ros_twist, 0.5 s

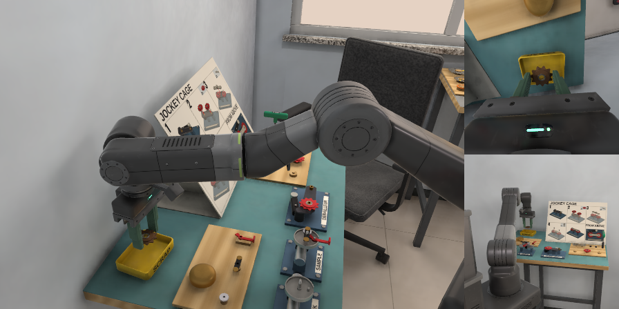R 678 435 69, 0 0 -100, -33 94 0, 45. Base. Camera 152 750 635, 57 -63 -53, -74 -68 1

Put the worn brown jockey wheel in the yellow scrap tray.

twist: {linear: {x: 0.003, y: 0.004, z: -0.090}, angular: {x: 0.00, y: 0.00, z: 0.02}}
gripper: {position: 0.035}
cmd_vel: {linear: {x: 0.000, y: 0.000}, angular: {z: 0.000}}
